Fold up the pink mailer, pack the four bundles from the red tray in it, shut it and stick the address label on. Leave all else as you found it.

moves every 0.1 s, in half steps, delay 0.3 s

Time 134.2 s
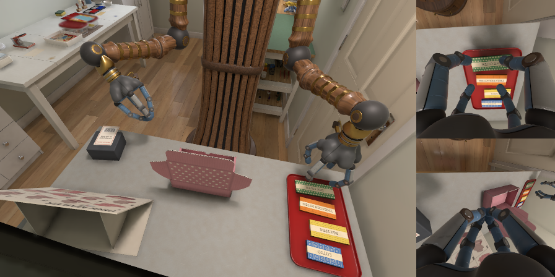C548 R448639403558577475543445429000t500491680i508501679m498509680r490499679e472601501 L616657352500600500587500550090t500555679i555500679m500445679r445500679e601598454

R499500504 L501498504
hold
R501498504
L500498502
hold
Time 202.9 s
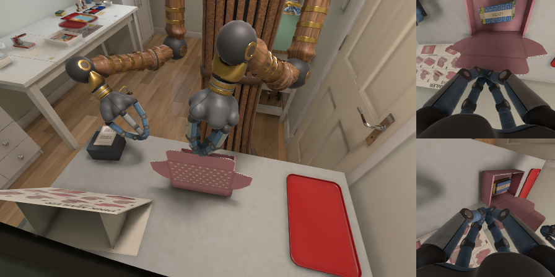C548 R448640378558577475544445429000t500491680i508501679m498509680r490499679e471601476 L503609339476595481579531552000t500507679i511500680m500492680r489499680e586594415

L510518549486500503500
L512532559484500501500
R502498502 L512550557485500499500
L510568547487500499500m500546464
L507572531486500501500m499546465
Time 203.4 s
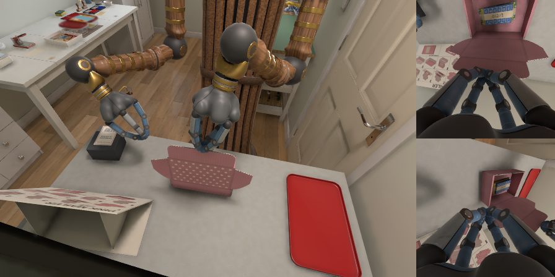C548 R448639378558577475544445429000t500491680i508501679m498509680r490499679e471601476 L505612347473592471578539549000t500507679i511500680m500492680r489499680e587598432

L504564520484498501500t500472480i459500468m499544469r540501468
L505562513484498501500m500543468
L505560503484500501500t500470478i458499466m499544465r541501466
L503550495486500503500t500469477i457498465m499544464r542501466
L504504499500500500500t500467476i456498464m499545463r543501465
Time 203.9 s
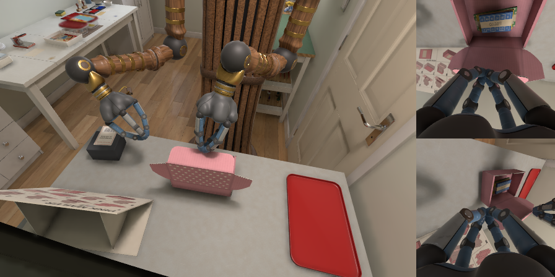C548 R448639378558577476543445429000t500491680i508501679m498509680r490499679e471601476 L506629354472587459578546543000t500509680i512502680m501494681r489499680e589601459

L506452507512500498500i456498463m499545462
L502426498518500496500t500471479i459498467m499542466r539500468
L501424485520500496500t500469477i456499463m499545462r543500464
L515430476518500498500t500472479i460499468m499541467r539500469
L535440474516500501500t500471479i459498467m499539464r540500468
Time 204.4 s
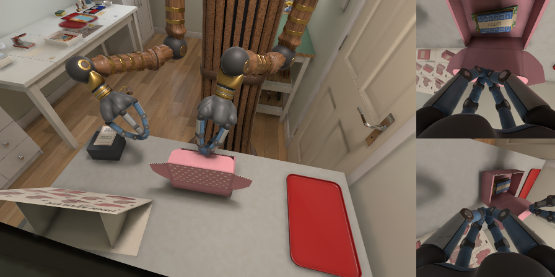C548 R448639378558577475543445429000t500491680i508501679m498509680r490499679e471601476 L506626354472588461578544544000t500508680i512501680m501494681r489500680e588601456

L564456476516502501500i458498466m499543465r541500467
L592470479517502503500t500470478i457499465m499541463r542500466
L608484481518502506500t500470477i456499464m499542462r542501465
L612496480517504511500t500469477i456499463r543501464
L609516475516506519500
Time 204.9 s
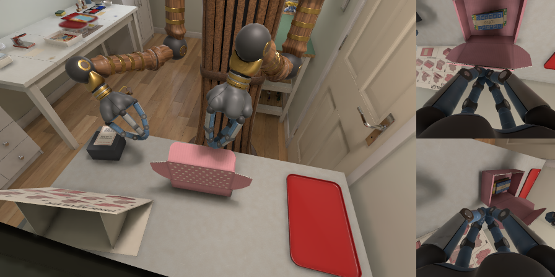C548 R448639378558577475544445429000t500491680i508501679m498509680r490499679e471601476 L518612348472593475578537550000t500508679i512501680m501493681r490499680e589600440

R502500498 L604538470518506525500
R505504466501498496500 L595550466518506529500
R510508430504498491500 L589554465517506531500
R512510412506496489500 L577564465517506533500
R512508412506496491500 L559576467517506531500
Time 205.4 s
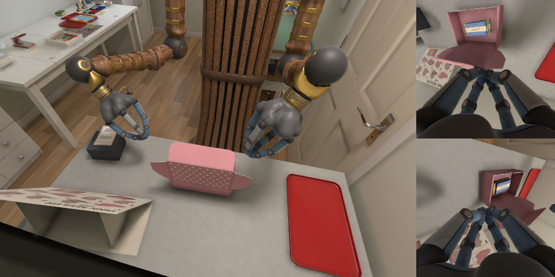C548 R449640375560577476543444429000t500491680i508501679m498509680r490499679e471601473 L546619342453588491573544552000t500507679i511501680m501493680r490499679e594600441

R511508414506498491500 L524588468514504528500
R508510421506498491500 L494592473511502522500
R504506450 L489562486504500511500
R501500484500500500500
L499498504
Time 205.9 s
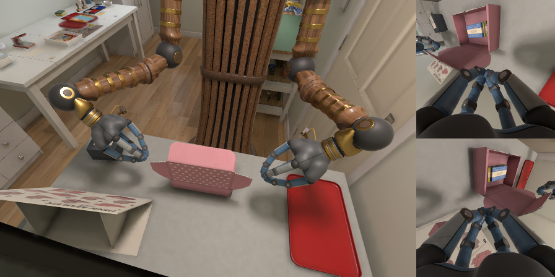C548 R452643351569571483539444427000t500491680i508501679m498509680r490499679e467596446 L556640332430571506561555556000t500507679i511501680m501493680r490499679e599599432

hold
hold
hold
R500500498 L500502498
L498502498
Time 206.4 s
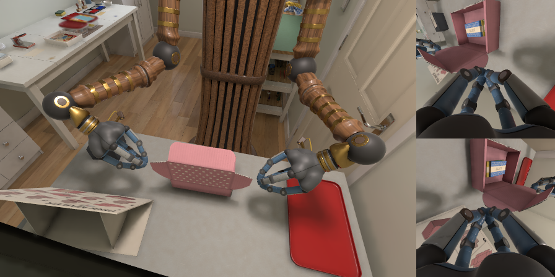C548 R452643349569571483539444427000t500491680i508501679m498509680r490499679e467595444 L555643332429571506561556556000t500507679i511501680m501493680r490499679e599599432

hold
hold
hold
hold
R512500498 L486498503
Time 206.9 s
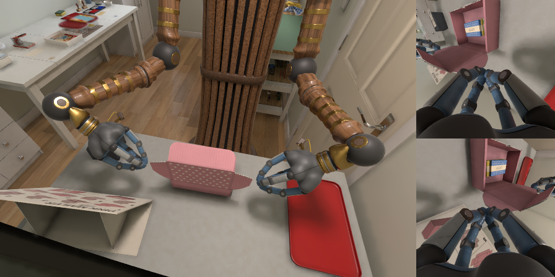C548 R452643349569571483539444427000t500491680i508501679m498509680r490499679e467595444 L555643332430571506561556556000t500507679i511501680m501493680r490499679e599599432

R523498495 L474498503
R528498496 L472498504
R525496501 L477496507
R520496518 L485494524
R523496534 L489494543500500502500
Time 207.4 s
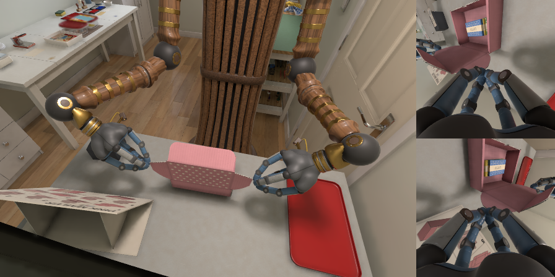C548 R456643348569571483539444427000t500491680i508501679m498509680r490499679e468596445 L551643332430571506561556556000t500507679i511501680m501493680r490499679e599599432

R531496540 L482494553
R540496536 L472496551
R541498530 L469498545
R542496524 L467498540
R547498519 L466500532
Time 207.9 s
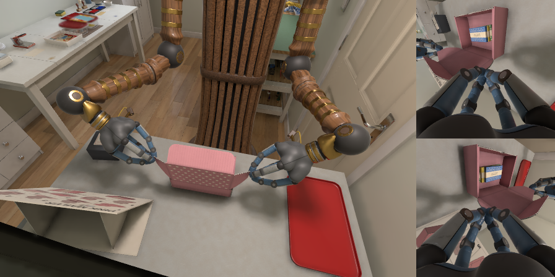C548 R461642355568571483539445427000t500491680i508502679m497508679r489498679e470598455 L547642341430571505560556557000t500507679i511501680m501493680r490499679e596600441

R548498514 L463500528
R548500506500500498500 L460498523
R537500500 L466498513
R494500499 L507498496
R449500501 L551500481
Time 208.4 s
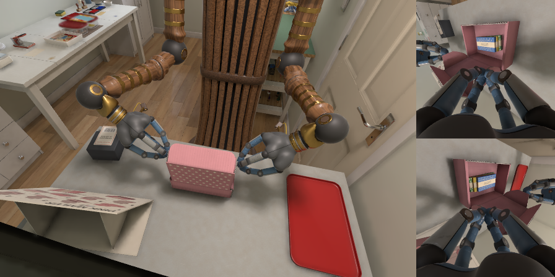C548 R473642360569571483539444427000t500491680i508502679m497507679r489498679e472600464 L538642349429571505560556557000t500507679i511501680m501493680r490499679e593601449

R425500493 L569500467
R423500485 L569500459
R426500477 L562500454
R435500475 L553500452
R462498485 L533500471
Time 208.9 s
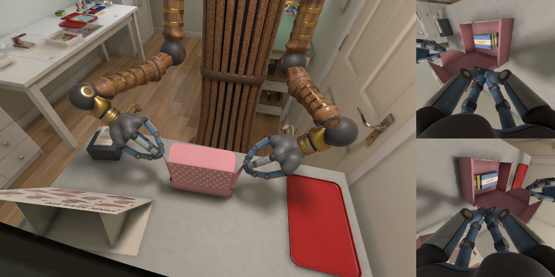C548 R461642357569570483539444427000t500491680i508502679m497508679r489498679e470599456 L548642343429570505560556557000t500507679i511501680m501493680r490499679e596600443

hold
hold
hold
R500498502
hold
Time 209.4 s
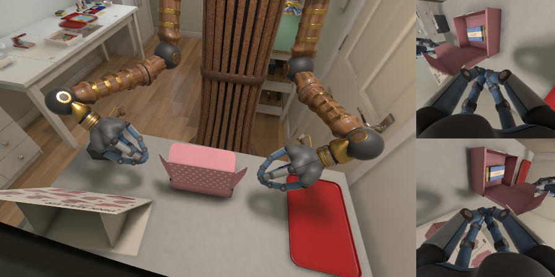C548 R452642354569570483539444427000t500491680i508502679m497508679r489498679e467597449 L556642336429570506560556557000t500507679i511501680m501493680r490499679e598599436

R500502492500494500500t500528479i463498469m503463469r537502471 L495506524497500495500
R500504480498482502500t500505493i487498486m503489489r514502487 L485516566492498483500
R502504469499474504500t500481499i520498500m503518498r484502499 L476524599490496473500
R501504467499472504500t500478499i528498500m503527502r474502501e472474436 L470526609488496472500e452502622
R502504469499472504500t500477501m502527502r476502503e462474445 L464532593491498475500e457496605
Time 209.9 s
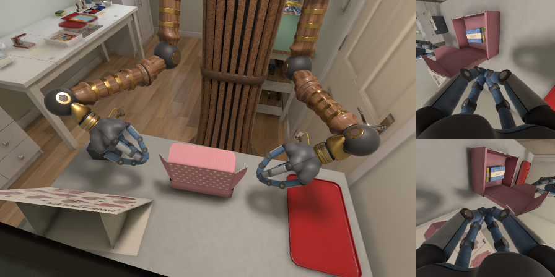C548 R452643351570571487544444430000t500490680i509502679m497508679r489498678e466595444 L555644342433574503563554556000t500507679i511501680m501493680r490499679e596601444

R500504469499472504500t500486501e459472449 L459536566494498481500
R503504467497472505500e464468446 L455542546497500486500
R505506464497472505500t500498500e472466443 L453544539498498488500
R505504474499478504500 L461540531498498490500
R502498491 L478534521
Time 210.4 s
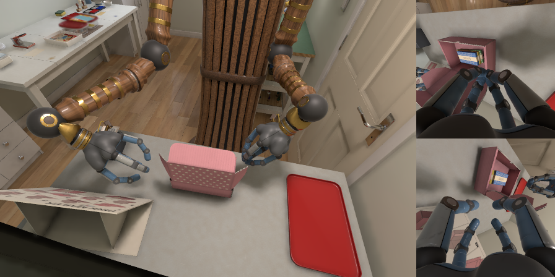C548 R452644343569572505562444445053t500464679i536500679m500536679r464500679e457588429 L544654363450587496572544554000t500507679i511501680m501493680r490499679e586600469

L490530512500500498500
L500528508500500498500
L505518503
hold
L502510500t500471478
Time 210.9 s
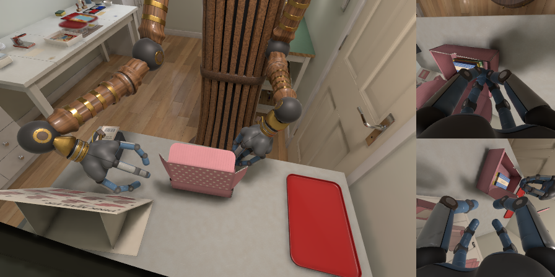C548 R452645340567573511568445452054t500464679i537500679m500537679r463500679e455585423 L538663368455589495574541554000t500506679i511500680m501492680r490498679e585599474

hold
hold
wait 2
R503496504
hold
hold
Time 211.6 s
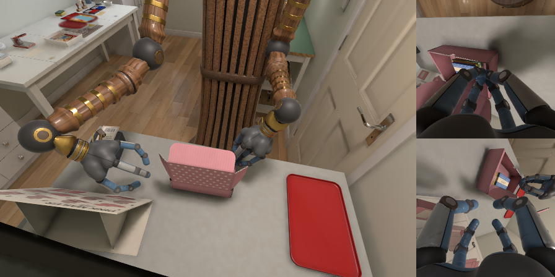C548 R452645340567574511568445452054t500464679i537500679m500537679r463500679e455584423 L539663368455589495574541554000t500506678i511500680m501492680r490498679e585599474

hold
R523498503
R544496507
R553496511
R553498511
R548498512 Lr542502465
